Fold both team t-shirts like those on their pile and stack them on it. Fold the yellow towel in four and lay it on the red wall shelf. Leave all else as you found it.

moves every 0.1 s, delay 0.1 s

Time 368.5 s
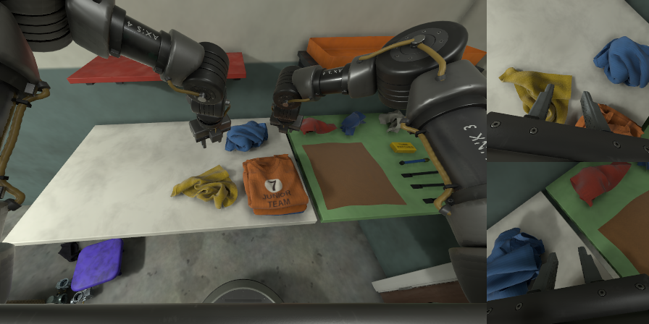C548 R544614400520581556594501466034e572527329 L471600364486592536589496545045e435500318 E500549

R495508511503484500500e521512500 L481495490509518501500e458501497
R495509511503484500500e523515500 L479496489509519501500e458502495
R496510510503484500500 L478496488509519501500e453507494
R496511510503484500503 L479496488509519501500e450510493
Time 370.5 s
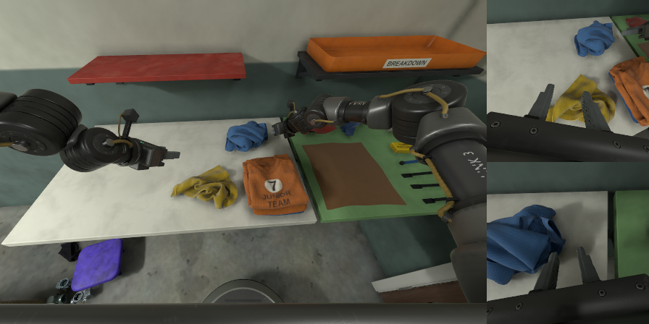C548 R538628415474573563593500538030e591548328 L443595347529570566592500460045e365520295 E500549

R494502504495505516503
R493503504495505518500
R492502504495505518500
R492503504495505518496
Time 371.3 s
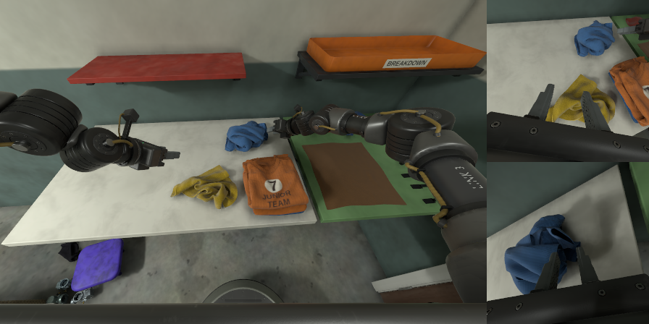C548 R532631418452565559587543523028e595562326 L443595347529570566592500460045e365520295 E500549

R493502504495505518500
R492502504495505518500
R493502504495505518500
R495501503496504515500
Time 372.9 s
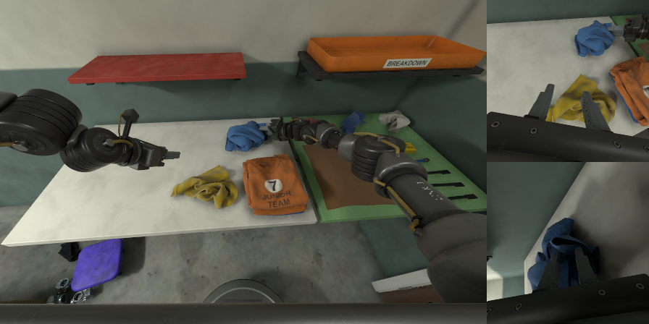C548 R523636425435547559562578505024e583578326 L443595347529570566592500460045e365520295 E500549

R500500500500500500492
hold
hold
hold
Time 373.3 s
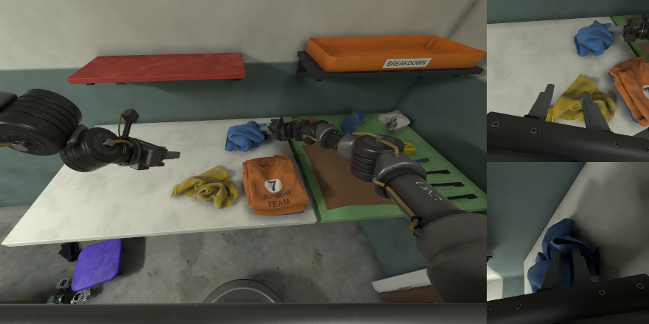C548 R523636426435547559562578505016e582578326 L443595347529570566592500460045e365520295 E500549

hold
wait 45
R500500500500500500493
hold
hold
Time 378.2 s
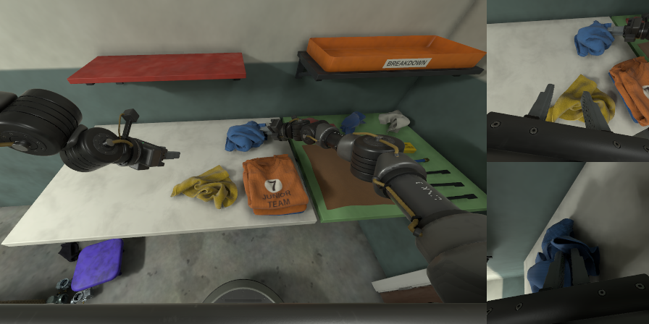C548 R523636426435547559562578505009e582578326 L443595347529570566592500460045e365520295 E500549

R500500499500500500497
hold
R500499500500500500505
hold
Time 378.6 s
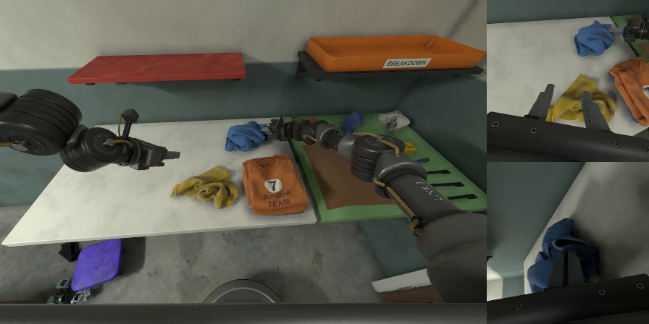C548 R523636425435547559562578505004e582578326 L443595347529570566592500460045e365520295 E500549

hold
hold
R500500500500500500495
hold
hold
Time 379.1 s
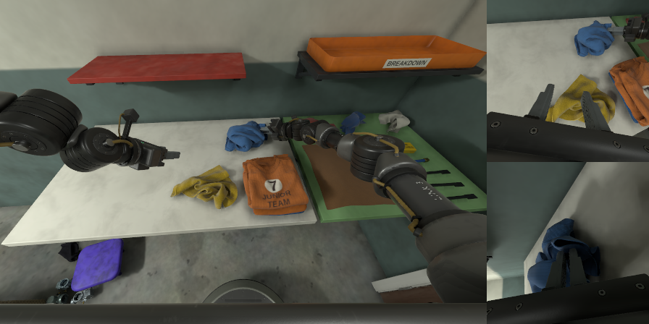C548 R522636426435547559562578505005e582578326 L442595347529570566592500460045e365520295 E500549

hold
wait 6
R500491499501501498500
R500480497502502496500
R499466494503502495500
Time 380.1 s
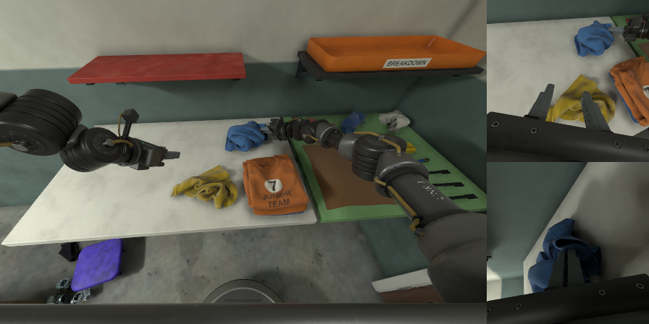C548 R522634425436548560563577505003e583578326 L443595347529570566592500460045e365520295 E500549

R498460490502502494500
R498456491503501493500e522463501
R498458494505500492500e515464501
R498462495508497490500
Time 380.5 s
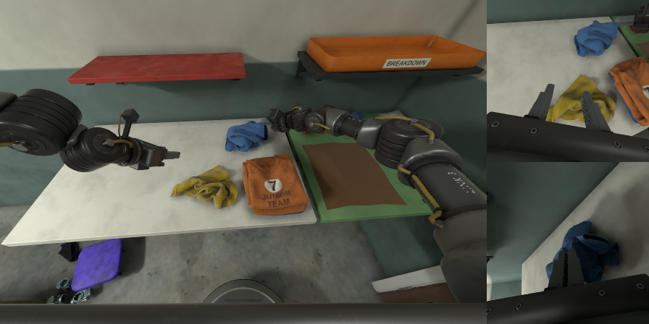C548 R522618422442551564570571507003e593566326 L442595347529570566592500460045e365520295 E500549

R499466495510496488500
R501466494511495486500
R503463494511495485500
R503458494511495486500
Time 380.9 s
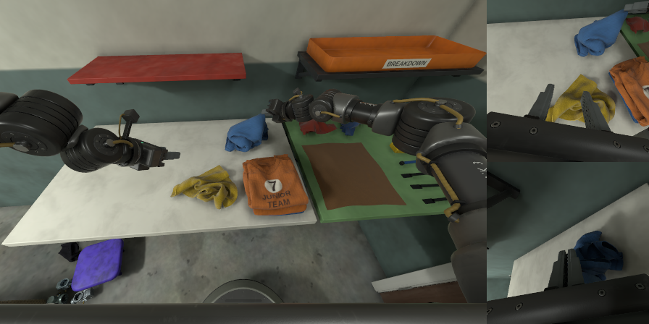C548 R522605420447551568580557520003e597555326 L442596347529570566592500460045e365521295 E500549

R502457494511495486500
R502453493511495486500
R502453493511495485500e503460494
R502451494512495485500e502458492
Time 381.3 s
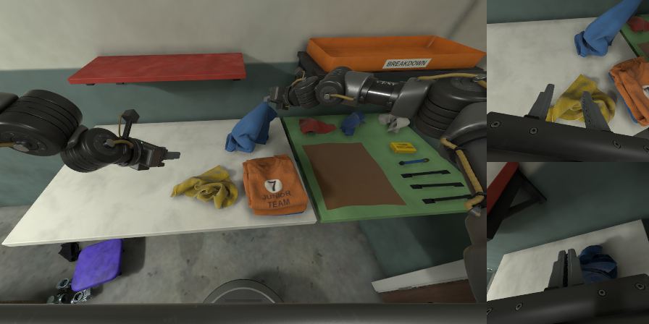C548 R523590418451550572586540531003e600542325 L443596347529570566592500460045e365521296 E500549

R501451494512494486500
R500451494511495486500
R500452494511495486500
R499453493510496488500
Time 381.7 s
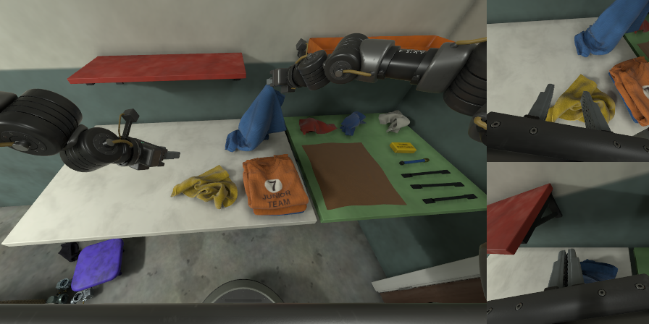C548 R523569415456547577589514543003e600526322 L442595347529570566592500460045e365520295 E500549

R500453493509496492500
R498449494507498497500
R497448495506498500500
R496448497505499502500e499478490
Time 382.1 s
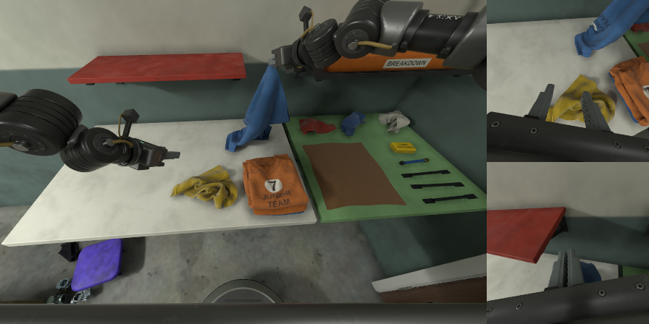C548 R523550413457542580588501547003e601516318 L443595347529570566592500460045e365520295 E500549

R498449499505499503500e499479490
R498450499505499503500e498480490
R498450498506499503500
R497450496506499503500
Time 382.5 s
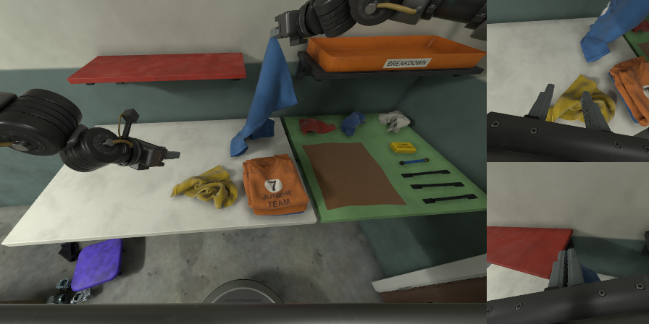C548 R522530412455535582587500548003e600507314 L443595347529570566592500460045e365520295 E500549

R498448496506499503500
R498448496506498503500
R498447495506498503500
R496450492506497503500
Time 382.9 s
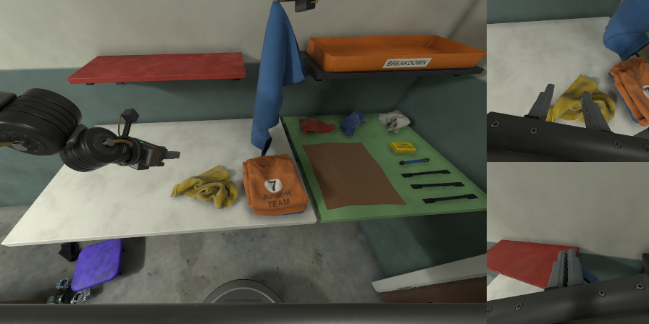C548 R521510411452527583587500550003e599501311 L443595347529570566592500460045e365520295 E500549

R494451488506497504500e498483489
R489455483505496503500
R484456480504495503500
R477461476503494502500
